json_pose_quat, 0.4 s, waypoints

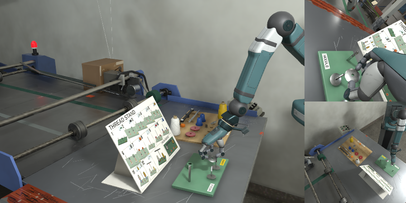R 564 37 99, 0 -1 -100, 100 5 0, 19, tips 17 22 107, 17 69 108, 6 44 65. Base. Camera 1010 1162 757, -17 -93 -32, -98 18 -2
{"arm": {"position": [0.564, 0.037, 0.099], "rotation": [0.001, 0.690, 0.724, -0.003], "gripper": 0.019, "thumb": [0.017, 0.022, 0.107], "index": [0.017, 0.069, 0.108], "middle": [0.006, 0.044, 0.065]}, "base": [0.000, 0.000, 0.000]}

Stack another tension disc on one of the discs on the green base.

{"arm": {"position": [0.567, 0.049, 0.075], "rotation": [0.000, 0.684, 0.729, 0.001], "gripper": 0.004, "thumb": [0.016, 0.024, 0.105], "index": [0.018, 0.064, 0.106]}}
